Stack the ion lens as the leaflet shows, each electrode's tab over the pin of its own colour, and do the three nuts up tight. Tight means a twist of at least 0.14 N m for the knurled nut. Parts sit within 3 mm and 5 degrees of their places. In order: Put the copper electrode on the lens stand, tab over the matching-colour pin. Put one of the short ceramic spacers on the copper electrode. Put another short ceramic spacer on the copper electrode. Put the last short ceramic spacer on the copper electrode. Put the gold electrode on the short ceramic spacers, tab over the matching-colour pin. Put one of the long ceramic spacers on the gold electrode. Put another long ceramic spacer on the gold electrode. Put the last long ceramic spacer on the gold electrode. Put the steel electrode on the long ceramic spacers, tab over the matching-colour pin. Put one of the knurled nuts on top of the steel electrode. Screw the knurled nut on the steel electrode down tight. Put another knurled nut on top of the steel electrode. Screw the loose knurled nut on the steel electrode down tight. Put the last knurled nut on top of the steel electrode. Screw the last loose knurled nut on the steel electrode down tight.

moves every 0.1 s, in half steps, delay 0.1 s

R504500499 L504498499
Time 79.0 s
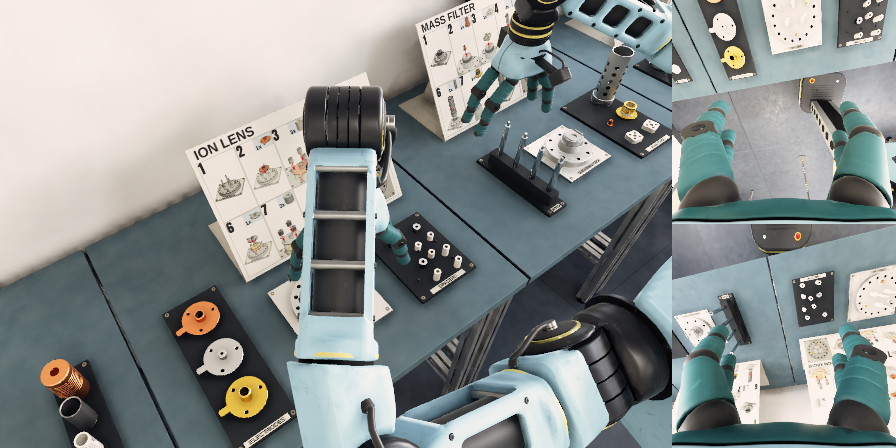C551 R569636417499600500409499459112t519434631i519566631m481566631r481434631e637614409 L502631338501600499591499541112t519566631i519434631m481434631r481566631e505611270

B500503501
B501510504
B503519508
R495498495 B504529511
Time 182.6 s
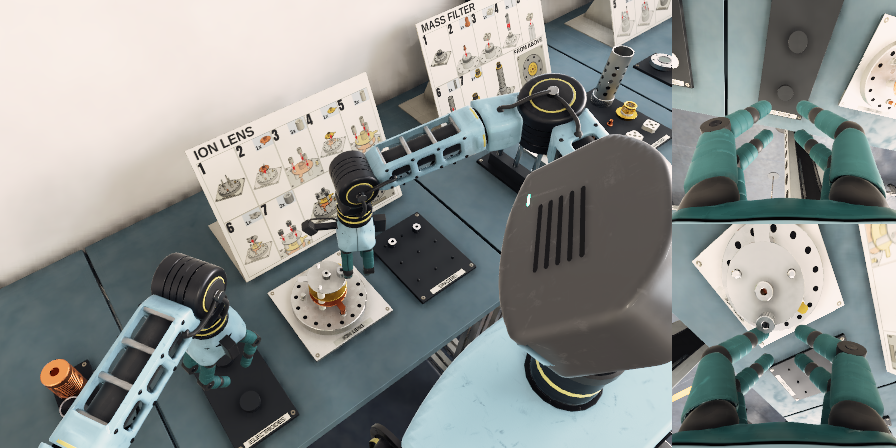C551 R504698385501600500492500600026t518477631i519519630m481520631r481480631e577624398 L454685331501600499567500574025t519521631i519479631m481480631r481520631e432636257

R469500442t501508498e464496486
R495500431t501511498
R524498455
R545496481t501500500
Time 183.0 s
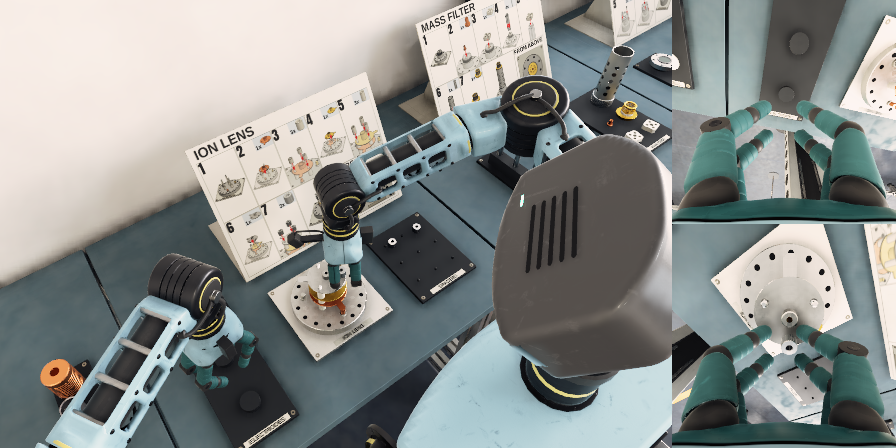C551 R498698378501600501492499600024t518481631i519521631m481520631r481480631e571624396 L452686331501600499567500574025t519521631i519479631m481480631r481520631e432636257

R556498484t500498500i500499500
R549500507
R527500559i500489499
R499500579i500490499
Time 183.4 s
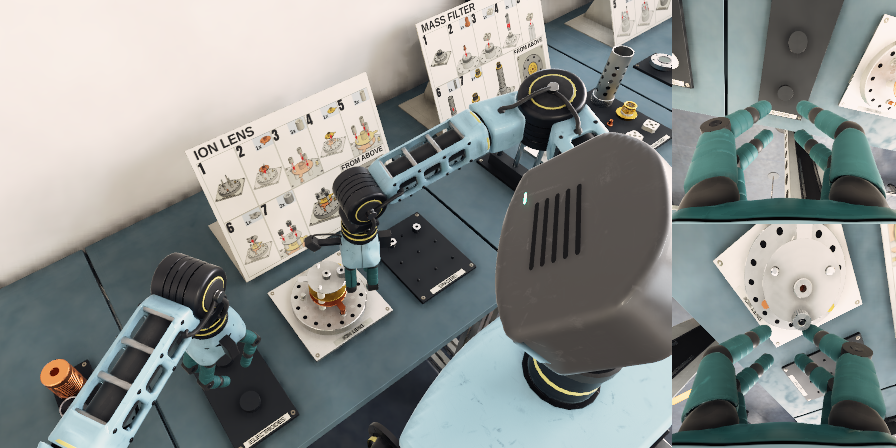C551 R506697377500600501492499600029t519479631i519525631m481520631r481480631e577622398 L454685331501600499567500574025t519521631i519479631m481480631r481520631e432636257

R477500549i500497499
R463500515i500501500
R456500505i500502500
R459498483t501502500
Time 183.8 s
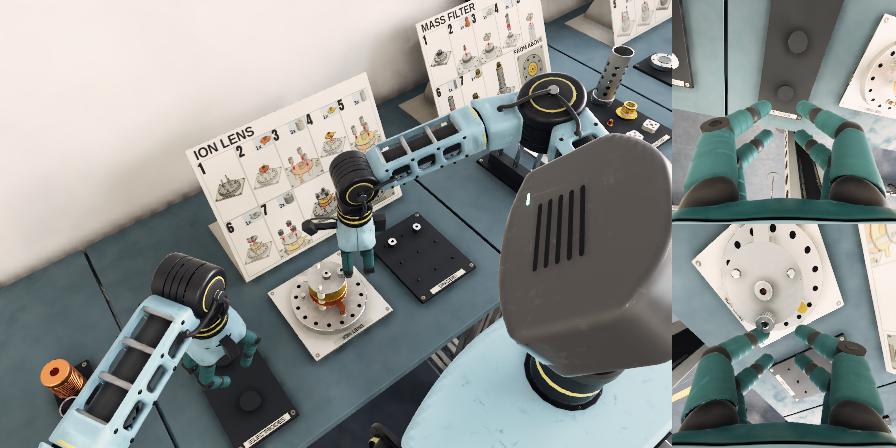C551 R504697385501600500492500600027t517477631i519520631m481520631r481480631e577624398 L454685331501600499567500574025t519521631i519479631m481480631r481520631e432636257

R467500442
R491502430t502510499
R520502454
R534498494t501501500
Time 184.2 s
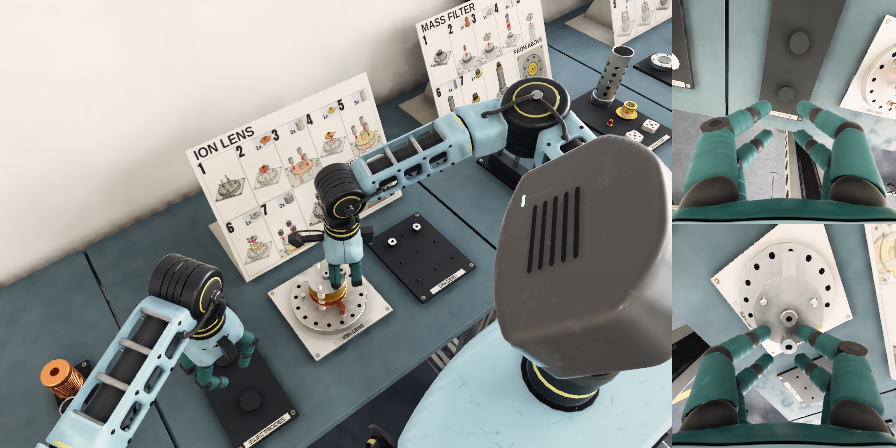C551 R498698379501600501492499600025t518479631i519520631m481520631r481480631e572624397 L453686331501600499567500574025t519521631i519479631m481480631r481520631e432636257

R526498521
R514500525t500499500i500496499
R502500518i500495499
Ri500498500
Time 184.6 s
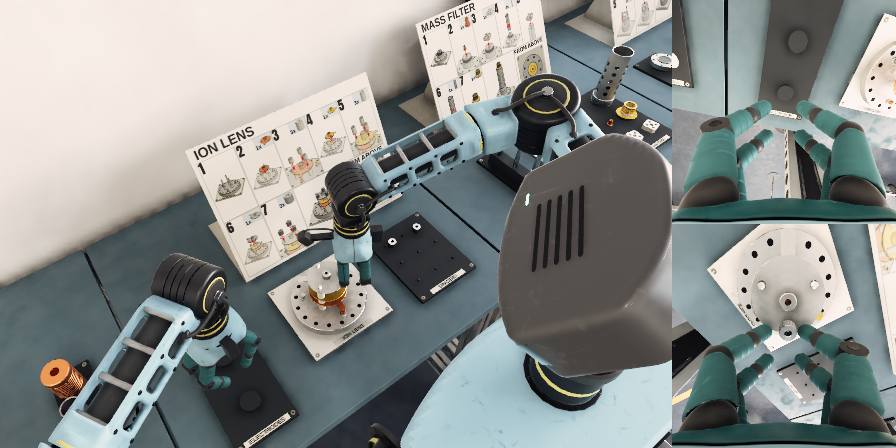C551 R502698380500600501492499600026t519480631i519522631m481520631r481480631e575624398 L454685331501600500567500574025t519521631i519479631m481480631r481520631e432636257

hold
hold
hold
R507498513
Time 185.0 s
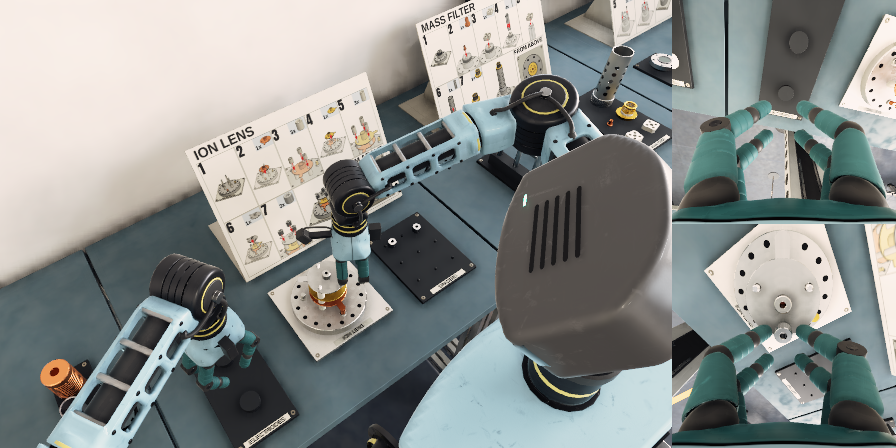C551 R501698381500600501492499600024t519480631i519520631m481520631r481480631e575624398 L453685331501600499567500574025t519521631i519479631m481480631r481520631e432636257

R504496524
R489496531e489500497
R475498525t500501500e475500492
R478498479
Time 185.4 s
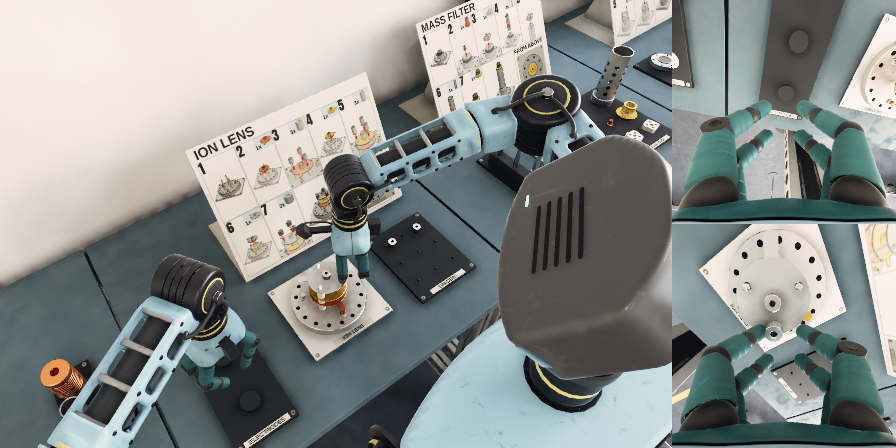C551 R501697383500600501492499600029t519475632i519520631m481520631r481480631e575624398 L453685330501600500567500574025t519521631i519479631m481480631r481520631e432636257

R494500434t500508498
R516500438t500507498
R533498467t500502499
R546498485t500499500
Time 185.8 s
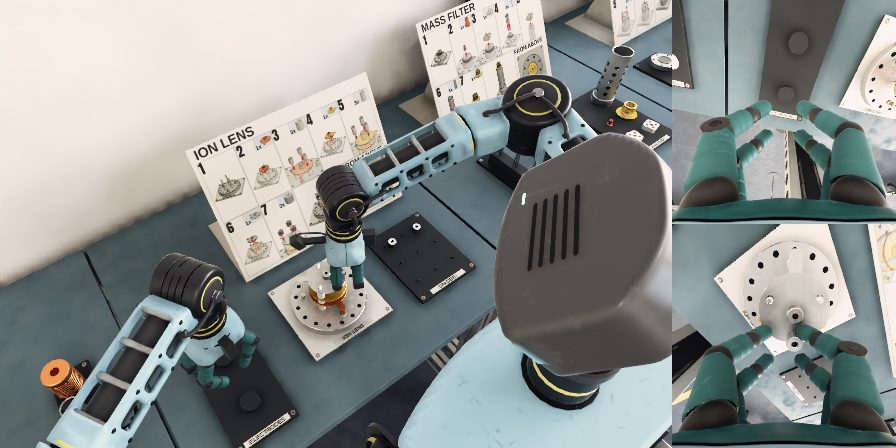C551 R499697377500600501492499600027t519481630i519524632m481520631r481480631e572623397 L453685331501600499567500574025t519521631i519479631m481480631r481520631e432636257

R553500489
R539500532i500490498
R515498577i500487497
R488498569i500493498
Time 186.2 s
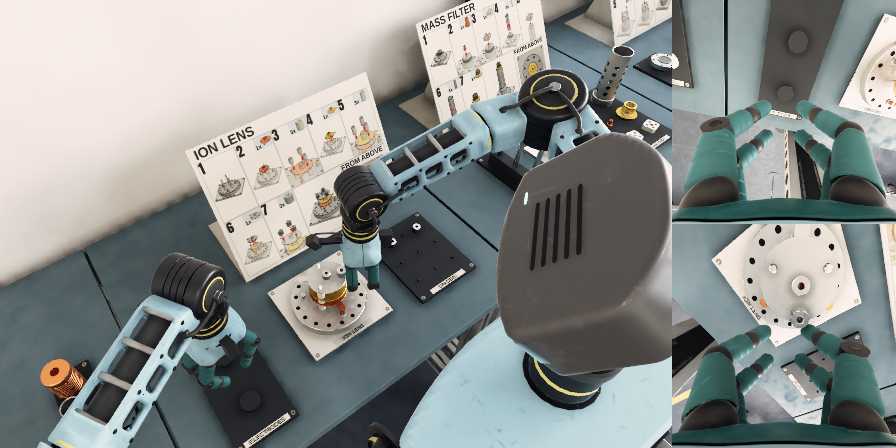C551 R506697379500600501492499600027t519479631i519523632m481520631r481480631e578623398 L454685331501600500567500574025t519521631i519479631m481480631r481520631e432636257

R470500530i500499499
R461500508i500501500
R455500501i500502501
R462500464t501504500
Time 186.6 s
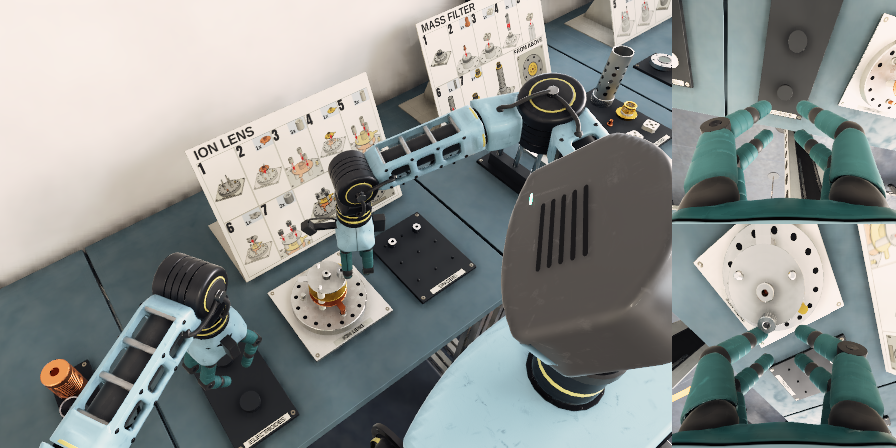C551 R504697385501600500491500600027t517476631i519519630m481520631r481480631e577624398 L454685331501600499567500574025t519521631i519479631m481480631r481520631e432636257

R479500429t502509499e470488487
R508500438t501510498
R534498469t501502499
R550496486
